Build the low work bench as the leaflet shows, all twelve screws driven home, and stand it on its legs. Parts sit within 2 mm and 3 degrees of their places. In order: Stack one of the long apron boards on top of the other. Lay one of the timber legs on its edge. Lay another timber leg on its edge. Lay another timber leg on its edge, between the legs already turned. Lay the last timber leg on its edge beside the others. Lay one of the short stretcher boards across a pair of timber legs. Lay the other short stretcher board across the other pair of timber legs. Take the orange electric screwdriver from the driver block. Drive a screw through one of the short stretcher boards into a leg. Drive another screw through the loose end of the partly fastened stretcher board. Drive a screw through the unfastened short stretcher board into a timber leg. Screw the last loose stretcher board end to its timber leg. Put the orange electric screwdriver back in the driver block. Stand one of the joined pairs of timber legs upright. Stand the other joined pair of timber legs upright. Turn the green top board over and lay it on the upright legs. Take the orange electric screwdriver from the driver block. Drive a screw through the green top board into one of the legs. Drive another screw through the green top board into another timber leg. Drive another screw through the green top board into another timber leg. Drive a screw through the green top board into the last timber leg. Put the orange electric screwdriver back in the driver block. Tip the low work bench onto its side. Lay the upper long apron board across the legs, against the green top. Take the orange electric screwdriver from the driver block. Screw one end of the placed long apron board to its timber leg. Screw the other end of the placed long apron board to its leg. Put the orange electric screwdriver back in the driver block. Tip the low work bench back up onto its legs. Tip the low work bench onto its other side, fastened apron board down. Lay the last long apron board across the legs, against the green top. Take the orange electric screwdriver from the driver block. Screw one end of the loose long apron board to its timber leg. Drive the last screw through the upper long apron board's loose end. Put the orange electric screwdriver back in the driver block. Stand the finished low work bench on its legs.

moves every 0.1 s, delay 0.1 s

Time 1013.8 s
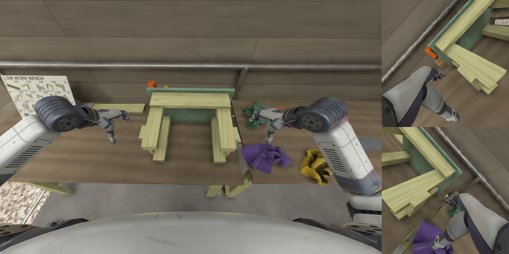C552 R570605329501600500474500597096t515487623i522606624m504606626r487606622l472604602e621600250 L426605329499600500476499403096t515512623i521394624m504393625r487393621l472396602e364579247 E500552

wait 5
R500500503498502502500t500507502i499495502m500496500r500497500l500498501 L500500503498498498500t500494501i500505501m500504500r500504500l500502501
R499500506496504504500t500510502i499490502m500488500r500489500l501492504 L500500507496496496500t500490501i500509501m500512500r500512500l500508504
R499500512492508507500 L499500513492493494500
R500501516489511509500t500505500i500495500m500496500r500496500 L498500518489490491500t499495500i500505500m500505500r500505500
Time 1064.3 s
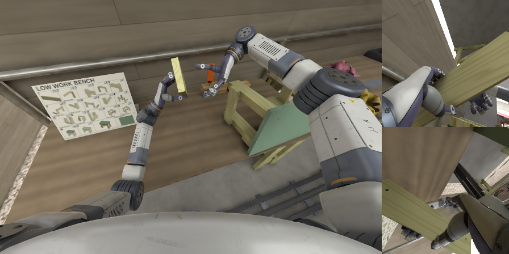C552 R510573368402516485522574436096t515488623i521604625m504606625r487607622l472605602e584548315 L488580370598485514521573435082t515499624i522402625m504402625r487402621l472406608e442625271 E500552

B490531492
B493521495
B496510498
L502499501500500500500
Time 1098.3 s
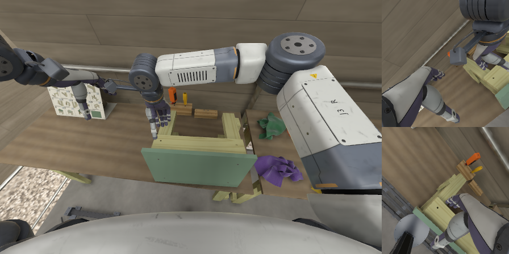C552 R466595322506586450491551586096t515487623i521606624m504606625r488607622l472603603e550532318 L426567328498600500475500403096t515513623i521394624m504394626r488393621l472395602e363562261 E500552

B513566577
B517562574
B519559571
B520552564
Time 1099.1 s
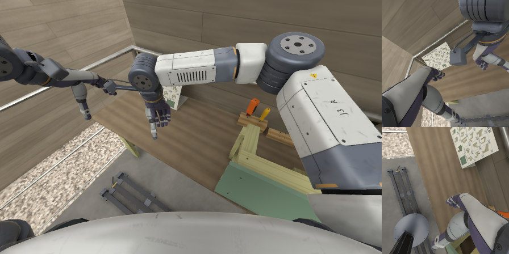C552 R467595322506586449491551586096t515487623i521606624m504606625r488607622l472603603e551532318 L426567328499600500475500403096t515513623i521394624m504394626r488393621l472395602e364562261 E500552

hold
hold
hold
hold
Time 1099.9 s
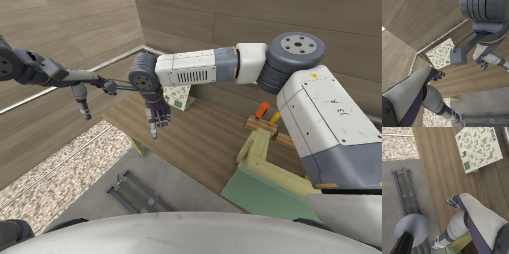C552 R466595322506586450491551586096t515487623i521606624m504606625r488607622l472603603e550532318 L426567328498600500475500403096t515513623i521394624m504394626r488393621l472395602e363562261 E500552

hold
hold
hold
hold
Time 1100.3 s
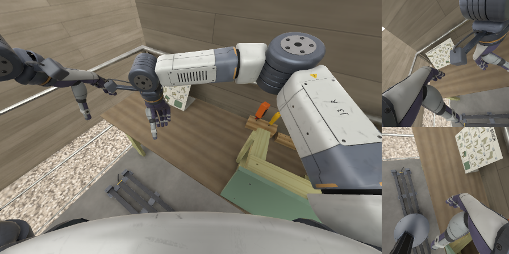C552 R466595322506586450491551586096t515487623i521606624m504606625r488607622l472603603e550532318 L426567328498600500475500403096t515513623i521394624m504394626r488393621l472395602e363562261 E500552

hold
Ri501500500m501500500r500491501l500499500
Ri502500500r500461496l501480506
Ri503500500m502500500r501437470l505450498
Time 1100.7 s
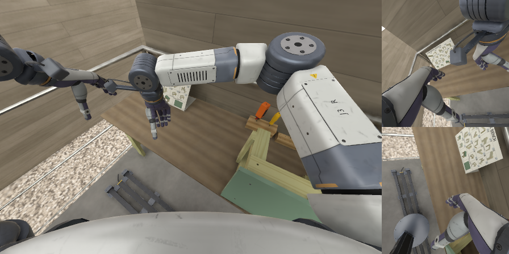C552 R466595322506586450491551586096t515487623i521606624m504606625r488607622l472603603e550532318 L426567328499600500475500403096t515513623i521394624m504394626r488393621l472395602e363562261 E500552

Rr502448450l506440470
Rr501476455l504462453
Rm501500500l501488465
Rr501500494
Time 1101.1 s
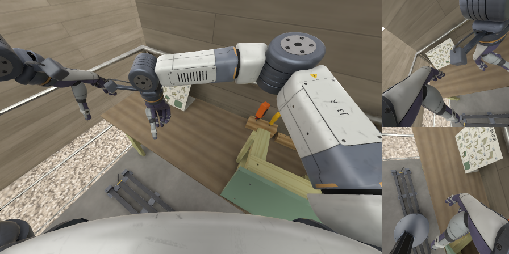C552 R466595322506586450491551586096t515487623i524605624m506606625r489540582l478542588e550532318 L426567328498600500475500403096t515513623i521394624m504394626r488393621l472395602e363562261 E500552

Rr501500498l501500498
R502500501t500512501i500490501m500492500r500501496l501501496 L500501500
R507501504501501500500t500515501i500485501m500487500 L500507501
R515503507501503500500t500508501i500492501m500487500 L500515501
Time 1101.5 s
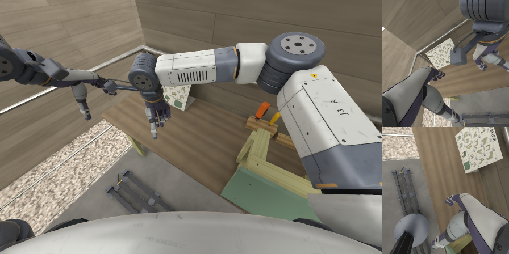C552 R466595322506586450491551586096t515491624i524602625m506604625r490540568l479539563e550532318 L426567328498600500475500403096t515513623i521394624m504394626r488393621l472395602e363562261 E500552

R525505511502506499500t500505500i500495500m500494500 L501527501
R534507514504507499500t500506500i500497500m500499500 L501537501
R544509519505509498500t500517500i499491500m500495500r500500498l500500498 L501547501
R549510523505510498500t499500500i500499500m500498500r500499500l500499500e541497495 L501551501
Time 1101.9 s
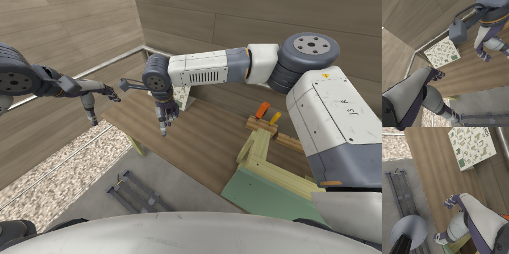C552 R475597326503588452497548588074t515503624i524591625m506592625r490540566l479540560e559532318 L426577328498600500475500403096t515513623i521394624m504394626r488393621l472395602e362563256 E500552

R551509525505511498500t500496500i500502500r500500501 L501549501
R550508524506511499500r500500501 L501541501500499499500
R552509523506512498500t500497500 L500530500
R553510523506511498500 L499520500
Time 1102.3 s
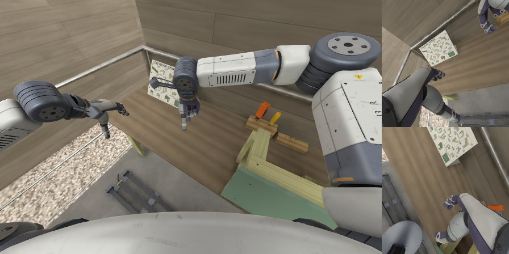C552 R495600336498591459512541590071t515504624i524590625m506590625r490540566l479539560e575531316 L426596329499600500476499403096t515513623i521394624m504394626r488393621l472395602e360563249 E500552

R554510523505511498500e538501486 L499509500
R553509524505511498500e535500485
R551509525506511498500e530502486
R549510524506511498500e528504486
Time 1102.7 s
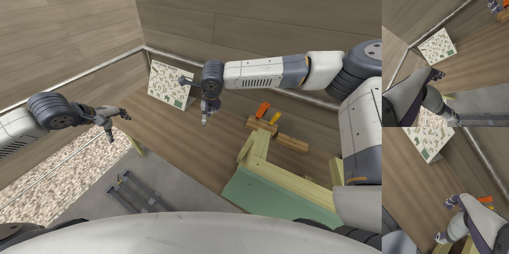C552 R517604346494594467527534590073t515503624i524591625m506590625r490540566l479539560e591532310 L426601329499600500476500403096t515513623i521394624m504394626r488393621l472395602e360563247 E500552

R550510524506512498500
R551509525506512498500
R553510525506511498500
R553510524506511498500e522506485
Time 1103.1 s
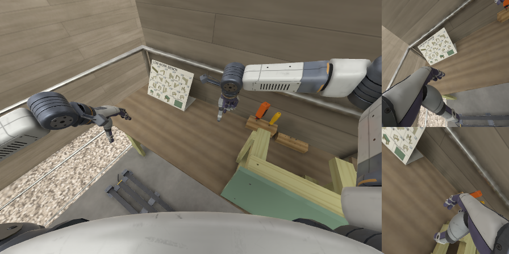C552 R537608356492597475542526587073t515503624i524591625m506590625r490540566l479539560e602535305 L426601329499600500476500403096t515513623i521394624m504394626r488393621l472395602e360563247 E500552

R552509523506511498500e519504486
R550508523506511498500e516505488
R550509522506511498500e514506489
R551510522506511498500
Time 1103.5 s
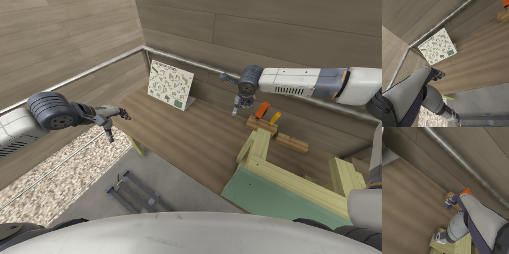C552 R558612366491598485556518581073t515503624i524591625m506590625r490540566l479539560e610537299 L426601329499600500476500403096t515513623i521394624m504394626r488393621l472395602e360563247 E500552

R550510524506511499500
R547510524506511499500
R548510525506512498500e503507498
R550511524506512498500e501507500
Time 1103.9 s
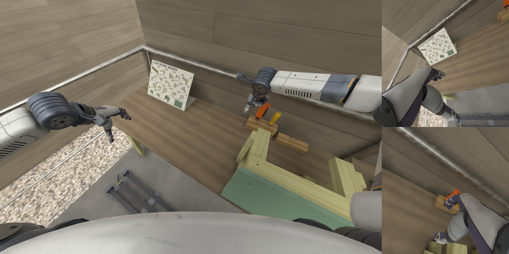C552 R579616376491599494568511573073t515503624i524591625m506590625r490540566l479539560e614541296 L426601329499600500476500403096t515513623i521394624m504394626r488393621l472395602e360563247 E500552

R552510525506511498500e500508501
R552510525505511498500
R547508523505510498500
R539507519505508499500
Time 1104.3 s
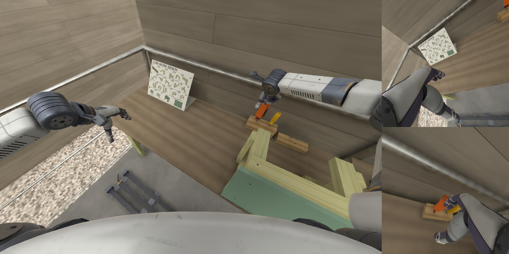C552 R600620387493600502579504561073t515503624i524591625m506590625r490540566l479539560e614544296 L426601329499600500476500403096t515513623i521394624m504394626r488393621l472395602e360563247 E500552

R527505513504506499500
R516504508503504499500
R506501504
R502500501
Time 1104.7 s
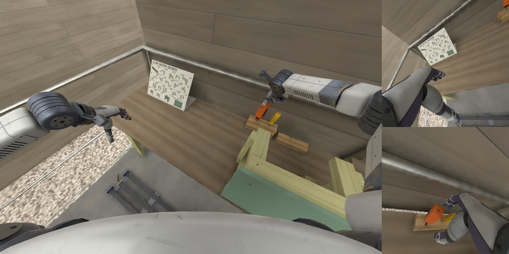C552 R611622393494600507584501554073t515503624i524591625m506590625r490540566l479539560e613548297 L426601329499600500476500403096t515513623i521394624m504394626r488393621l472395602e360563247 E500552

hold
hold
hold
R501505503500501500500
R503511507500502500500
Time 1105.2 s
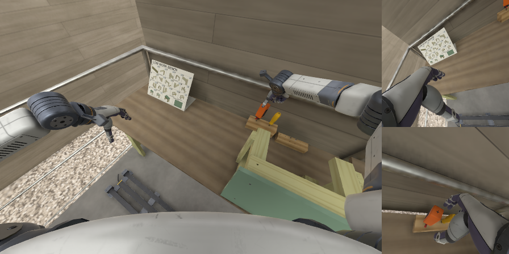C552 R613623393495599509584500554073t515503624i524591625m506590625r490540566l479539560e613548297 L426601329499600500476500403096t515513623i521394624m504394626r488393621l472395602e360563247 E500552

R503519509500502500500
R503525509500502500500e485513513
R503530506
R503531504
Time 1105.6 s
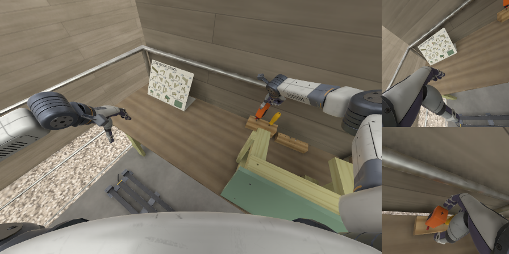C552 R614631397495600508586500551073t515503624i524591625m506590625r490540566l479539560e609553301 L426601329499600500476500403096t515513623i521394624m504394626r488393621l472395602e360564247 E500552

R503532503
R504531505
R503527505
R502522504
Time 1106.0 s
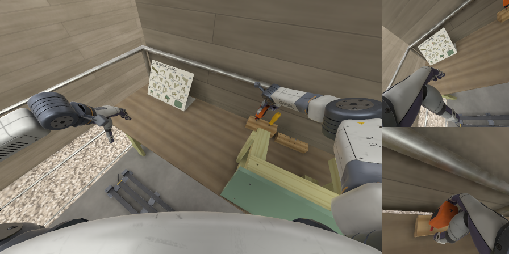C552 R615644399495600508586500551073t515503624i524591625m506590625r490540566l479539560e603561304 L426601329499600500476500403096t515513623i521394624m504394626r488393621l472395602e360564247 E500552

R501515502
R500509501
hold
hold
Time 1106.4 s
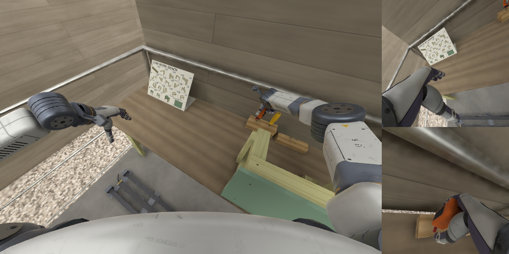C552 R616649399495599509586500551073t515503624i524591625m506590625r490540566l479539560e599566306 L426601329499600500476500403096t515513623i521394624m504394626r488393621l472395602e360564247 E500552

hold
hold
R500501500t500511500i500487500m500488500
Rt500512500
Rt500511500i500488500m500488500 L500500500
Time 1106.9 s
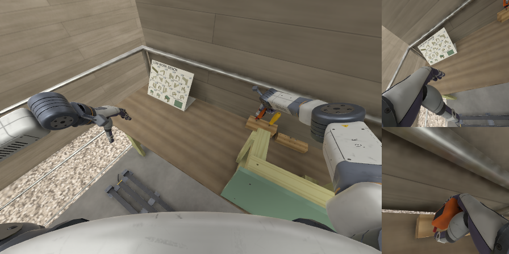C552 R616649399495600509586500551060t515508625i524583625m506584625r490540566l479539560e599566306 L426601329499600500476500403096t515513623i521394624m504394626r488393621l472395602e360564247 E500552

Rt500510500i500489500m500489500
Rt500497500i500495500m500495500
Rt500498500i500499500m500499500
Rt501517496i499491498m500492497r500500499l500501498
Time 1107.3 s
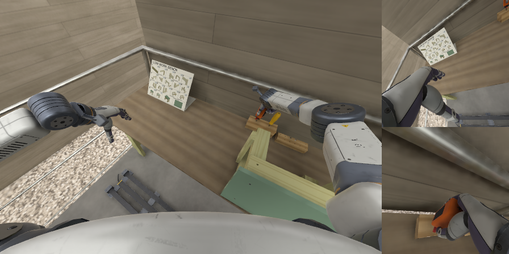C552 R616649399495600509586499551045t515515625i524574626m506575626r490540566l479539560e599566306 L426601329499600500476500403096t515513623i521394624m504394626r488393621l472395602e360563247 E500552

Rt504540488i498482496m499483494r500500497l501500497
Rt505548479i497474492m499475490l501500497
Rt505544481r500500497l501501497
Rt506546479i497471490m499472489r500500497l501500497
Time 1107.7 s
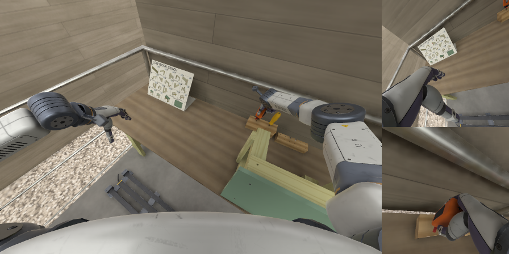C552 R616649399495600509586499551036t515522623i523572625m506573625r490540564l479539557e599566306 L426601329499600500476500403096t515513623i521394624m504394626r488393621l472395602e360563247 E500552

Rt505545479m499473489r500500497l500500498
Rt504540483i498475492m499476491r500500497l500500498
Rt503534488i499479494m499480493r500501497l500500498
Rt502526492i500483496m499484495l500501498
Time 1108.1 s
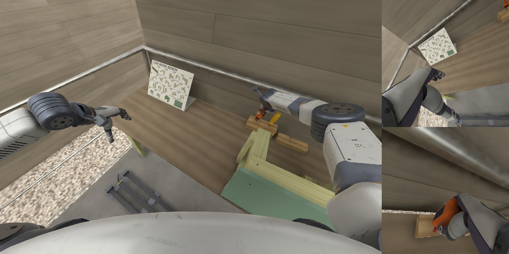C552 R616649399495599509586499551035t515522624i523572625m506573625r490540560l479539554e599566306 L426601329499600500476500403096t515513623i521394624m504394626r488393621l472395602e360563247 E500552

Rt501518496i500487498m500488497r500501498l500501498
R500496500t501514497i499490498m500490497r500501498
R500490500t501512498i499491498m499491497l500501499
R499481500i499490498m499490497r500501499l500501499
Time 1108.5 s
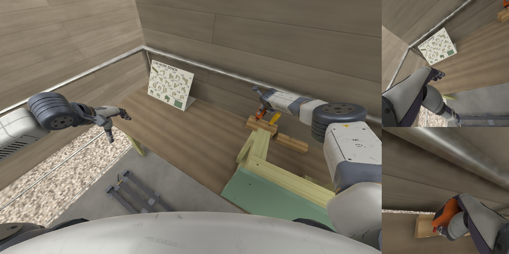C552 R616649399496600509586499551037t515521624i524572626m507573626r490541557l478541552e599566305 L426601328499600500476500403096t515513623i521394624m504394626r488393621l472395602e360563247 E500552

R499472500t501520496i499487497m499487496r499502499e510481498
R499464499t503531491i498482495m499482494e511476498
R498461499t503534488i498480494m499480492
R498464499499500501500t503533489m500481493
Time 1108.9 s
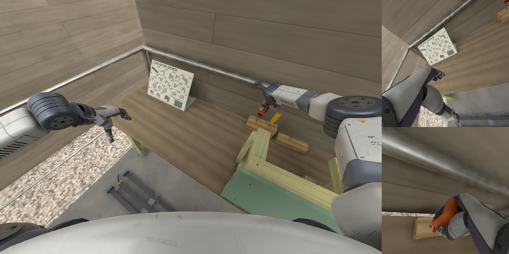C552 R616638399496599509586499551036t515521624i524572626m506573625r490543556l478541551e603560304 L426601328499600500476500403096t515513623i521394624m504394626r488393621l472395602e360564247 E500552

R498473500t503532490
R500484500t503531490i498482495
Rt502527492i498484496m499484495
Rt502523494i498486497m499486496
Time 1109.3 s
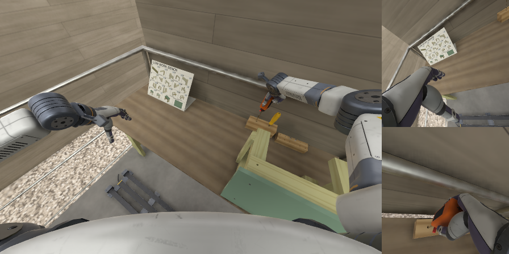C552 R615629399495600508586500551036t515521624i524572625m507572625r490543556l478541551e606554303 L426602328499600500476500403096t515513623i521394624m504394626r488393621l472395602e360563247 E500552

Rt502520495i498488497m499488496
Rt502517496i498489497m499489496
Rt501514500i497490501m497487500
Rt500516501i498491501m497488501
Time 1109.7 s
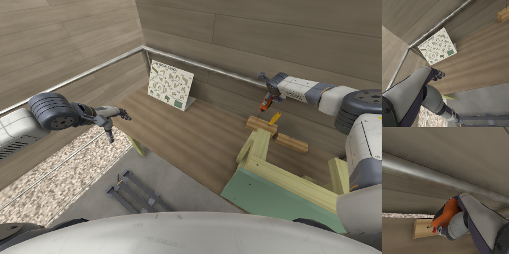C552 R615629399495600508586500551037t515520624i524572626m506572626r490543556l478541551e606554303 L426602328499600500476500403096t515513623i521394624m504394626r488393621l472395602e360563247 E500552

Rt500517500
hold
Rt499516498i499490499m500488497
Rt499516499m500488498
